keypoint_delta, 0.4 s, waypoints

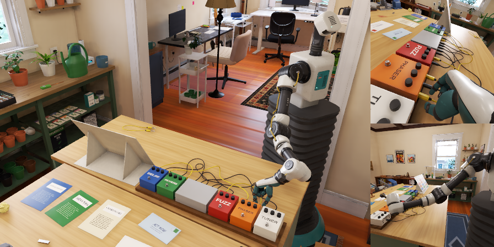R 338 997 1083, -17 94 -31, -83 3 55, 9, tips 15 30 124, 15 64 126, 7 43 72, -10 41 63, -22 39 58. Base. Camera 1051, 0 48 88, 100 0 0

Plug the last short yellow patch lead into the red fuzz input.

R578454561539500501538499474t500500501i500500500m500501502r500499502l500500502
